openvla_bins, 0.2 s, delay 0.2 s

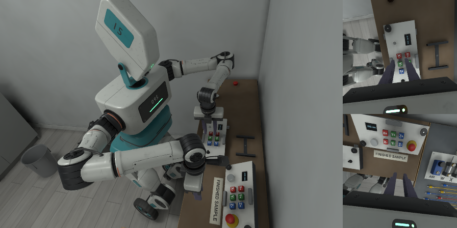R 97 279 722, 16 73 67, -23 69 -69, 23. L 198 89 1039, 19 65 74, 96 5 -29, 36. Base. Camera 868, -16 -73 -67

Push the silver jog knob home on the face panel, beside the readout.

128 128 128 128 128 128 46 140 95 160 124 128 129 86 128 128 128
